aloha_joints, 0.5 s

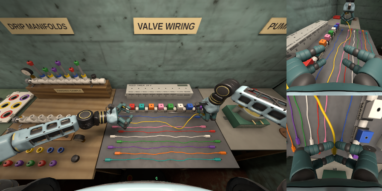R joints 60 77 -70 111 82 -83 27, 417 -346 89, -1 3 -100, 99 11 -1, 0, tips 19 -8 108, 19 9 109, -19 6 109, -19 -6 109. L joints 37 69 -72 122 152 -17 -8, 402 59 132, 29 -92 -26, -95 -31 2, 38, tips 19 27 112, 19 -27 112, -19 -27 112, -19 27 112. Torso joints 695. Base. Head 0 49. Camera 131 0 592, 66 0 -75, 0 -100 0
[0.654, 1.210, -1.257, 2.133, 2.647, -0.297, -0.140, 0.34, 0.019, 0.027, 0.112, 0.019, -0.027, 0.112, -0.019, -0.027, 0.112, -0.019, 0.027, 0.112, 1.053, 1.342, -1.226, 1.944, 1.434, -1.455, 0.479, 0.00, 0.019, -0.008, 0.108, 0.019, 0.009, 0.109, -0.019, 0.006, 0.109, -0.019, -0.006, 0.109, 0.695, 0.000, 0.000, 0.000, -0.001, 0.850]

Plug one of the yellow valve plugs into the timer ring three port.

[0.523, 0.896, -1.052, 1.947, 2.537, -0.415, -0.116, 0.34, 0.019, 0.027, 0.112, 0.019, -0.028, 0.112, -0.019, -0.028, 0.112, -0.019, 0.028, 0.112, 1.012, 1.276, -1.162, 1.842, 1.842, -1.323, 0.334, 0.00, 0.019, -0.006, 0.107, 0.019, 0.005, 0.106, -0.019, 0.003, 0.106, -0.019, -0.002, 0.106, 0.694, 0.000, 0.000, 0.000, -0.002, 0.850]
